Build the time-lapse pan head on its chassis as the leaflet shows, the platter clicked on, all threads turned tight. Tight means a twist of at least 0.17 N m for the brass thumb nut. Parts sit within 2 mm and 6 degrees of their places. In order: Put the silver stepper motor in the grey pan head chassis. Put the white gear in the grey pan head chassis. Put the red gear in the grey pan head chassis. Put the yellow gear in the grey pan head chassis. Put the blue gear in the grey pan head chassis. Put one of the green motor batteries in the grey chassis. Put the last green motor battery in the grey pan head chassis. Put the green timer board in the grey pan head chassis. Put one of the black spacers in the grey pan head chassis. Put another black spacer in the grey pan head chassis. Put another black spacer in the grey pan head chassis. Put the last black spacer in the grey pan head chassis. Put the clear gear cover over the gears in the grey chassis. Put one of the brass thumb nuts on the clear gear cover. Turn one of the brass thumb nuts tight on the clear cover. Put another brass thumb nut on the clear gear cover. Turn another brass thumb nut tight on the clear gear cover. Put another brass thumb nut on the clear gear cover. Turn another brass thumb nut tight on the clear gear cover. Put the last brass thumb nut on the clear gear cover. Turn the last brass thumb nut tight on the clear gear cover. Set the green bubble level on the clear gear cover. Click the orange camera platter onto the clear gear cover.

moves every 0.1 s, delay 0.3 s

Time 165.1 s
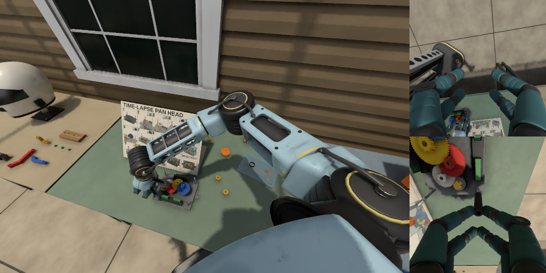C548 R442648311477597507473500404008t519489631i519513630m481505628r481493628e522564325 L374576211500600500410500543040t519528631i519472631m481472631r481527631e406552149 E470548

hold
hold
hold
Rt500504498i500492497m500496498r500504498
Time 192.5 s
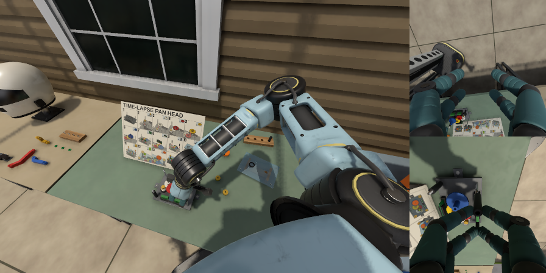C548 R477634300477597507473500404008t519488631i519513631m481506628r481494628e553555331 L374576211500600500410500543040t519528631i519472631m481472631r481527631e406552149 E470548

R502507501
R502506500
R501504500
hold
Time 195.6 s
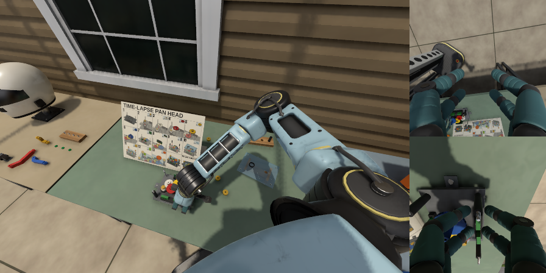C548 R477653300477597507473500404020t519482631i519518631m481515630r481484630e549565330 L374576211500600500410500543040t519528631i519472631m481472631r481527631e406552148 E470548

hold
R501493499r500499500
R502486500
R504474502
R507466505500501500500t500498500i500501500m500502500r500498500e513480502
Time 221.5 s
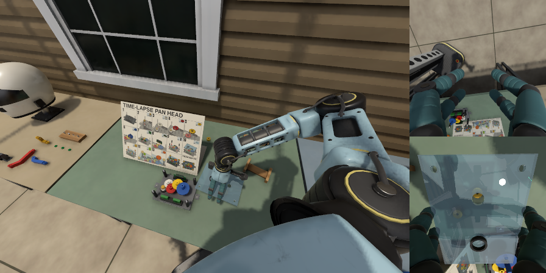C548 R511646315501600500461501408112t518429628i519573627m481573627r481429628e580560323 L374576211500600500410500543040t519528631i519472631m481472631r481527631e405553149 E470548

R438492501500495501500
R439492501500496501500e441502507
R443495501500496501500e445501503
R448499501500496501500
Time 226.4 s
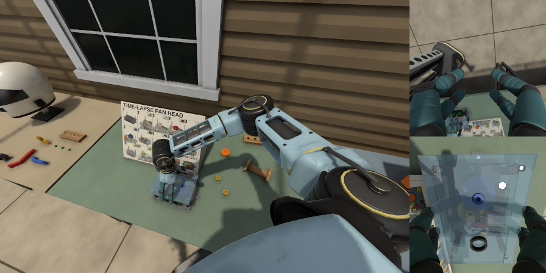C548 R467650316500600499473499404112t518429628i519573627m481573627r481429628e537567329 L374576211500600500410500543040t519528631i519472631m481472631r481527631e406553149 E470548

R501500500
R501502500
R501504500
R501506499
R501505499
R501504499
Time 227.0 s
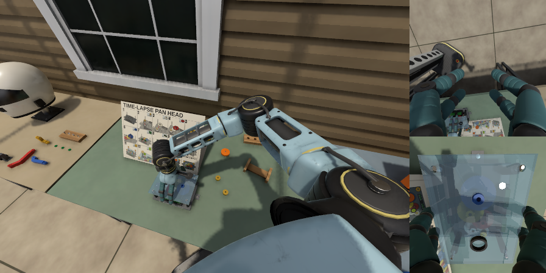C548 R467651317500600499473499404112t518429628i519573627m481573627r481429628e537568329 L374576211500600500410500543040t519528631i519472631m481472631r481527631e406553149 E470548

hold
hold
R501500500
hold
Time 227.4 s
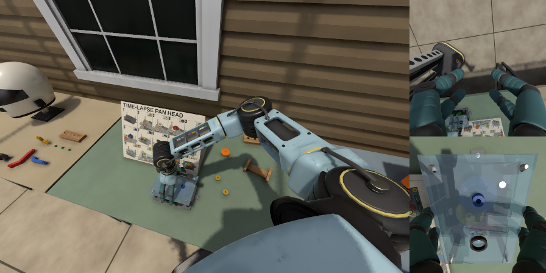C548 R467653316500600499473499404112t518429628i519573627m481573627r481429628e537569328 L374576211500600500410500543040t519528631i519472631m481472631r481527631e406553149 E470548

hold
hold
R502500500
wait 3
R502499499
hold
hold
R502500499
hold
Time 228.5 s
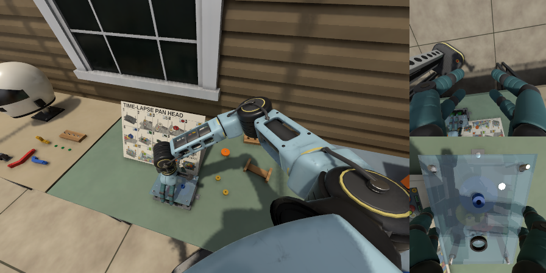C548 R467653316500600499473499404112t518429628i519573627m481573627r481429628e537569329 L374576211500600500410500543040t519528631i519472631m481472631r481527631e406553149 E470548

hold
hold
Rt500506503i500491504m500490505r500510504
Rt500502501i500497502m500497502r500503502
Rt500499499i500501499m500501499r500499499
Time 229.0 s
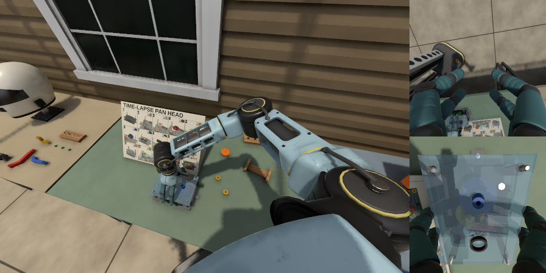C548 R467653316500600499473499404112t518429628i519573627m481573627r481429628e537569329 L374576211500600500410500543040t519528631i519472631m481472631r481527631e406553149 E470548

Rt500497498i500503498m500503498r500497498
Rm500502498
hold
Rt500499499r500497498
Rt500498499
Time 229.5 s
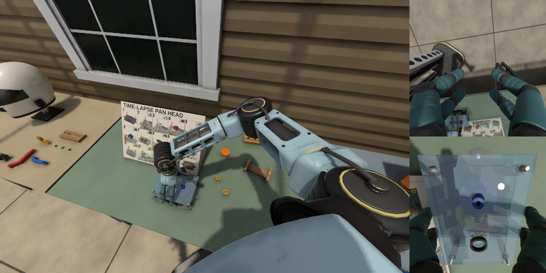C548 R467653316500600499473499404112t518426626i519576625m481576625r481426626e537569329 L374576211500600500410500543040t519528631i519472631m481472631r481527631e406553149 E470548

hold
Rt500498499m500501500
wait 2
R501493499
R501486499
R501474500
R501466500
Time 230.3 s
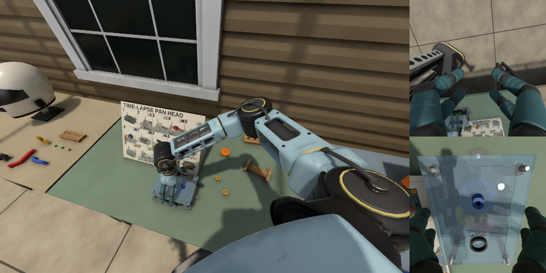C548 R467653316500600499473499404112t518423624i519576625m481577625r481423625e537568329 L374576211500600500410500543040t519528631i519472631m481472631r481527631e406553149 E470548

R502467500
R502474500
R501484499
hold
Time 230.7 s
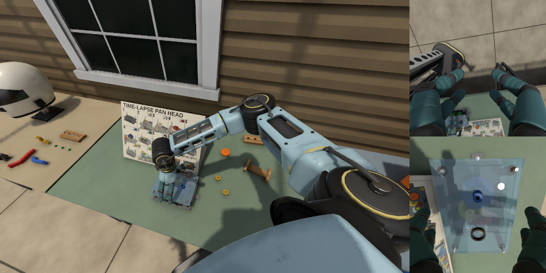C548 R467644316500600499473499404112t518423624i519576625m481577625r481423625e539564330 L374576211500600500410500543040t519528631i519472631m481472631r481527631e406553149 E470548

R501497500
hold
hold
Rm500499500
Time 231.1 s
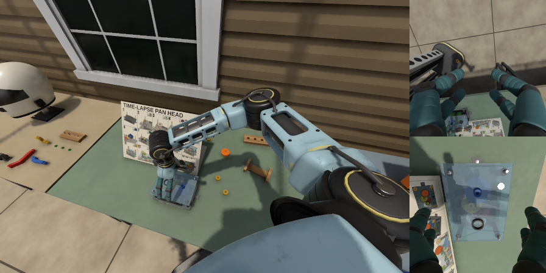C548 R467639316500600499473499404112t518423624i519576625m481577625r481423625e539562330 L374576211500600500410500543040t519528631i519472631m481472631r481527631e406553149 E470548

Rt500503502i500497502m500497502r500503502
Rt500507504i500494504m500493504r500507504
Rt500509506i500491506m500491506r500510506
Rt500508505i500492505m500491505
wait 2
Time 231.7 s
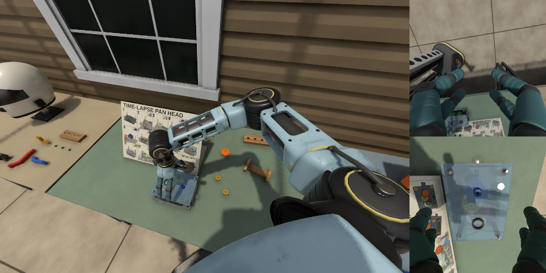C548 R467639316500600499473499404112t518428627i519573627m481573627r481427627e539562330 L374576211500600500410500543040t519528631i519472631m481472631r481527631e406553149 E470548

hold
hold
R504497500501497500500
R508494501501493501500t500506500i500494500m500494500r500507500
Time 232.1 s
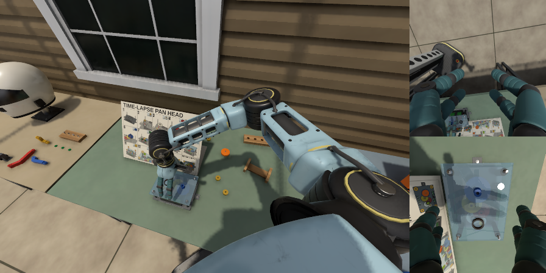C548 R467639316500600499473499404112t518434631i519567631m481566631r481433631e539562330 L374576211500600500410500543040t519528631i519472631m481472631r481527631e406553149 E470548

R518493503501483502500t500512500i500488500m500488500r500513500
R529494505500472502500t500511500m500488500r500513500
R542497508500459503500t500511500i500489500m500489500r500512500e542489502
R551501510499450504500t500511500i500490500m500489500r500512500
R558505512498445504500t500511500i500489500m500489500r500512500
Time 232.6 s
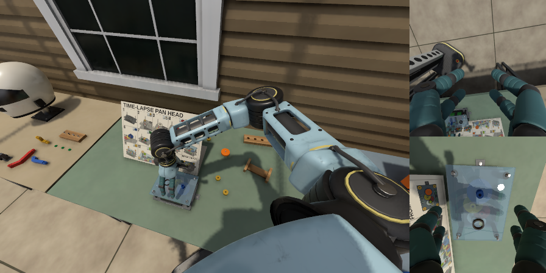C548 R471638317499600500484500401100t518442631i519559632m481559631r481442631e545561331 L374576211500600500410500543040t519528631i519472631m481472631r481527631e406553149 E470548

R561506513498443504500t500511500i500490500m500489500r500512500
R563507513498442504500t500511500i500490500m500489500r500512500
R562507514497443503500t500511500i500489500m500489500r500512500
R557512513497448502500t500511500i500489500m500489500r500512500
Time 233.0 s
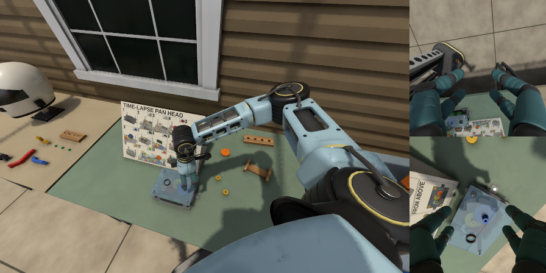C548 R489638321495600497547500412072t518457631i519546632m481545631r481457631e564558329 L374576211500600500410500543040t519528631i519472631m481472631r481527631e405553148 E470548

R550517512497455502500t500511500i500489500m500488500r500511500
R537524509498467501500t500505500i500489500m500494500r500505500e518502490
R524528506498479500500t500504500i500494500m500495500r500504500
R512527503499489500500i500498500m500499500r500501500
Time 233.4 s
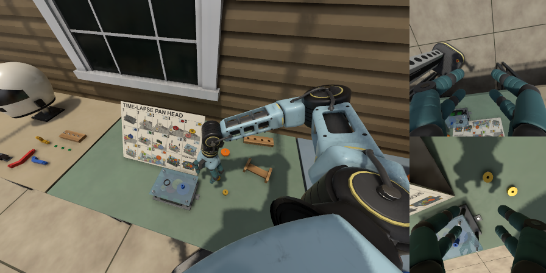C548 R508642325495599491590500455047t518470632i519534632m481532631r481470631e581558323 L374576211500600500410500543040t519528631i519472631m481472631r481527631e405553149 E470548

R505521501t500505499i500495499m500493499r500507499
R502512499t500501500i500497500m500497500r500502500
R501505499
hold
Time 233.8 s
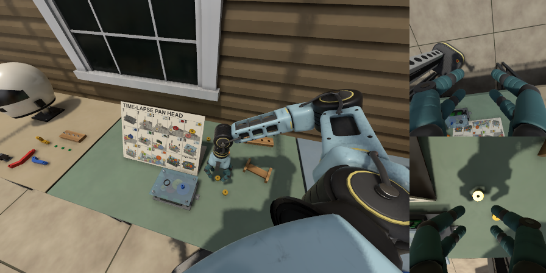C548 R514650327497599488596500473038t518474632i519528632m481528631r481473631e582560322 L374576211500600500410500543040t519528631i519472631m481472631r481527631e405553149 E470548

Rt500499500r500499500
hold
hold
hold
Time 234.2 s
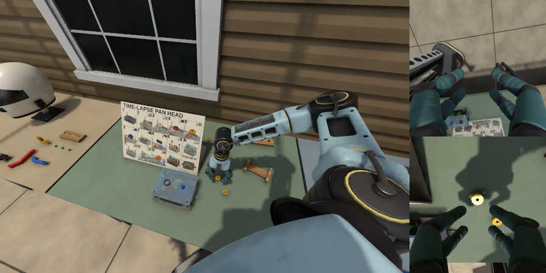C548 R514653327496599488596500473035t518475631i519525632m481526631r481475631e582560322 L374576211500600500410500543040t519528631i519472631m481472631r481527631e405553149 E470548

hold
R500500499
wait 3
R500506499
R500514498
R499524498
R499529498
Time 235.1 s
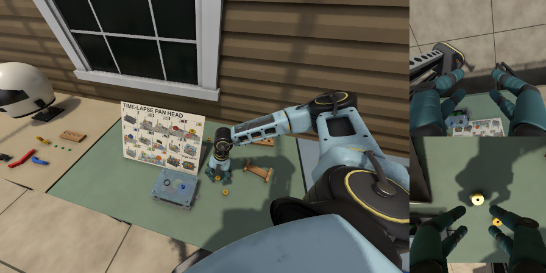C548 R514654327497599488596500473035t518475631i519525632m481526631r481475631e581560322 L374576211500600500410500543040t519528631i519472631m481472631r481527631e405553149 E470548

R500525499
R500518499501500500500
hold
R501504499
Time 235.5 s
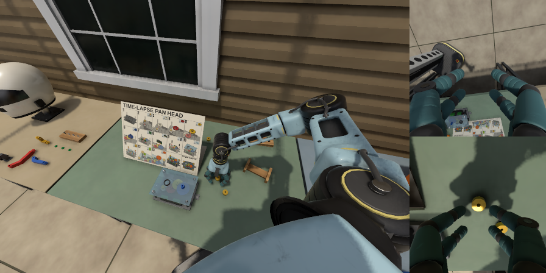C548 R514662326497599488596500473035t518475631i519525632m481526631r481475631e578564324 L374576211500600500410500543040t519528631i519472631m481472631r481527631e405553149 E470548

hold
Rt500506500i500493500m500494500r500505500
hold
Rt500506500m500494500r500505500
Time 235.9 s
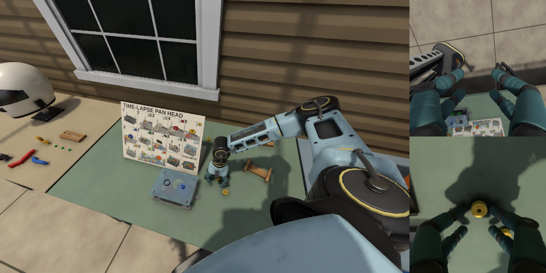C548 R513664326497599488596500473035t518475631i519525632m481526631r481475631e577565324 L374576211500600500410500543040t519528631i519472631m481472631r481527631e405553149 E470548

Rt500506500i500494499m500494500r500505500
Rm500495500r500505500
Rt500503499i500495498m500496499r500503499
Rt500507497i500487496m500490496r500509497
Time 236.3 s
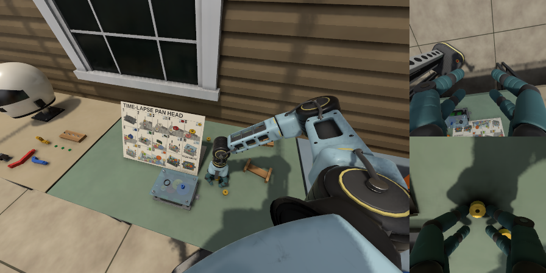C548 R513664326497599489596500473022t518481632i519519632m481519631r481480631e577565324 L374576211500600500410500543040t519528631i519472631m481472631r481527631e405553148 E470548

Rt500511495i500480492m500484493r500515494
Rt500513495i500479491m500484493r500516493
Rt500514495i500478491m500488495r500512495
Rm500493497
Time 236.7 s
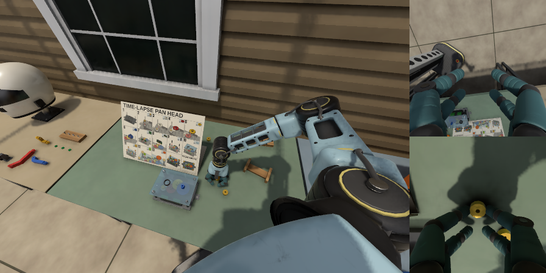C548 R513664326497599489596500473019t518483631i519518631m481510628r481489629e577565324 L374576211500600500410500543040t519528631i519472631m481472631r481527631e405553149 E470548

hold
Rt500513495
hold
Rt500512496i500480492m500494498r500506498
R501497499
R501491499t500511496m500495497r500505497
R499483498500498500500i500481493m500496498r500504498
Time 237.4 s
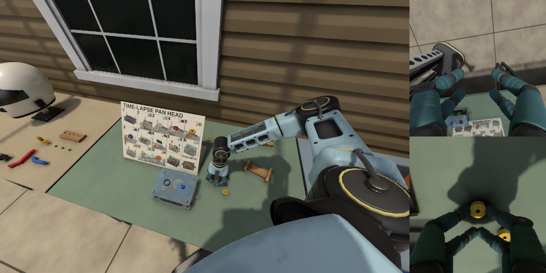C548 R513664326497599489596500473018t518483631i519517631m481505627r481493627e577565324 L374576211500600500410500543040t519528631i519472631m481472631r481527631e405553148 E470548

R496475494500494500500t500510497i500483494m500498499r500503499
R489470487500487500500e498488503
R481470477500477500500e489489507
R473473468499467500500t500509497i500484494m500498499r500502499e474491512
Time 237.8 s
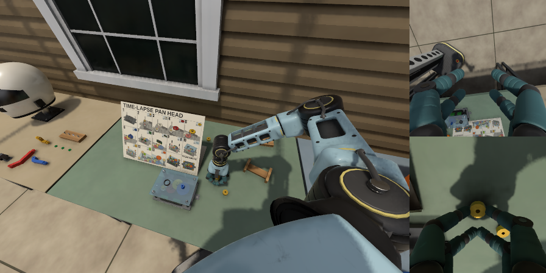C548 R513659326497599489597500476018t518483631i519518631m481505627r481493628e578563323 L374576211500600500410500543040t519528631i519472631m481472631r481527631e405553148 E470548

R466477461499459500500t500508497i500486495m500500499r500501499
R462479457499454500500t500507498i500487496m500501500r500499500
R460481455500452500500i500488496
R461482457500453500500t500508498i500486495m500499500r500501500
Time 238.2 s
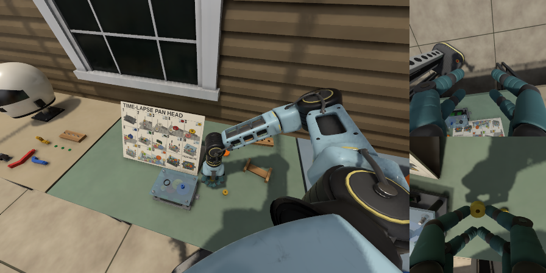C548 R505650317501599488600500508018t518483631i519518631m481506627r481492628e572560327 L374576211500600500410500543040t519528631i519472631m481472631r481527631e405553149 E470548

R463483460500456500500t500509497i500485494m500498499r500502499
R468485467499463500500
R477489475499472500500t500508497i500486495m500499500r500501500
R485493484499482501500
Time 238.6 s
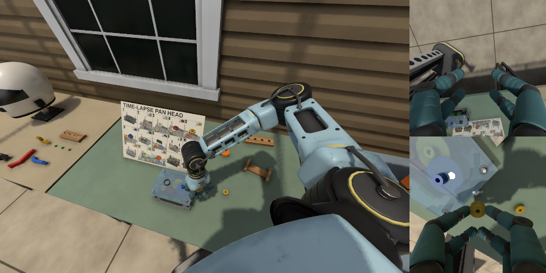C548 R492644303507599491581499559019t518483631i519518631m481507627r481492628e554559331 L374576211500600500410500543040t519528631i519472631m481472631r481527631e405553149 E470548

Ri500487495m500501500r500499500
Ri500487496
hold
R501500499500500500500t500509497i500485495m500498499r500502499
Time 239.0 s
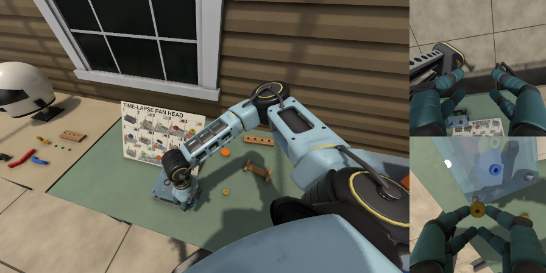C548 R485641296510599493562500578019t518483631i519518631m481507628r481492628e544559331 L374576211500600500410500543040t519528631i519472631m481472631r481527631e406553149 E470548

Rt500510496i500482493m500495498r500505498
Rt500511496i500480492m500494498r500506498
hold
R502502500i500481492
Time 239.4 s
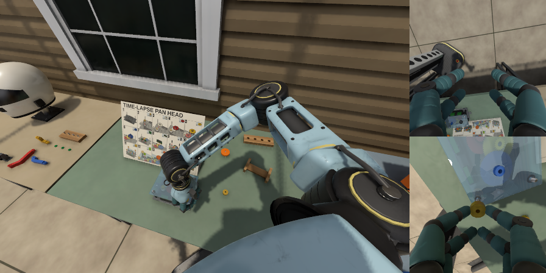C548 R485641296510599493562500578018t518483631i519518632m481506627r481492627e544559331 L374576211500600500410500543040t519528631i519472631m481472631r481527631e405553149 E470548

R502504500t500510497i500482493m500497499r500503499
R501507500501500500500t500509497i500483494m500498499
R501509499i500484494m500499499r500502499
R501510499t500508498i500485495r500501500
R501509499i500486495m500500499r500500499e494501499
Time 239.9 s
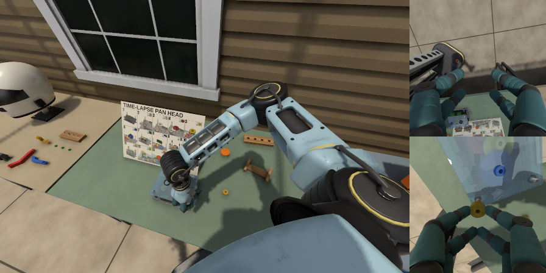C548 R485642296510599493562500578018t518483631i519518632m481506627r481493628e543559331 L374576211500600500410500543040t519528631i519472631m481472631r481527631e405553149 E470548

R501507500m500500501e497499500
R501505500t500507498i500487496m500501501r500499500e498500500
Ri500488496r500499501
Rt500506498i500489496m500501500r500498501
